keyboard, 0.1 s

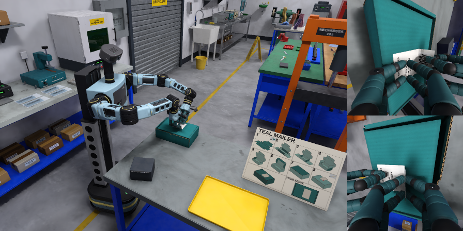R 36 839 1285, 14 96 26, -46 29 -84, 0, tips 19 -6 130, 19 6 131, -19 6 131, -19 -6 131. L 69 856 1347, -31 74 -59, -35 -67 -66, 0, tips 19 10 131, 19 -5 129, -19 -5 129, -19 10 131. Base. Camera 950, 1 51 86, 100 -2 0

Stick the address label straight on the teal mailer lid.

R> thumb 0 -2 0 index 0 2 1 middle 0 3 1 ring 0 -3 1 L> z7 index 0 -1 0 middle 0 -1 0
